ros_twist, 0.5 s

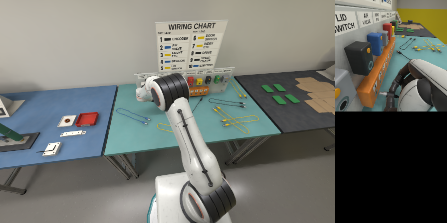R 760 69 886, 54 -5 -84, -10 -99 0, 0, tips 24 50 154, 26 80 156, 9 64 89, -14 60 80, -31 59 72. Base. Head -8 49. Camera 20 147 1594, 65 -9 -75, -14 -99 0

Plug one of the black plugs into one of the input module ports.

twist: {linear: {x: 0.014, y: 0.000, z: 0.002}, angular: {x: 0.00, y: 0.00, z: 0.00}}
gripper: {position: 0.000}
thumb: {thumb_x: 0.000, thumb_y: 0.000, thumb_z: 0.000}
index: {index_x: 0.000, index_y: 0.000, index_z: 0.000}
middle: {middle_x: 0.000, middle_y: 0.000, middle_z: 0.000}
ring: {ring_x: 0.000, ring_y: 0.000, ring_z: 0.000}
little: {little_x: 0.000, little_y: 0.000, little_z: 0.000}
cmd_vel: {linear: {x: 0.000, y: 0.000}, angular: {z: 0.000}}
head: {pan: 0.00, tilt: 0.00}
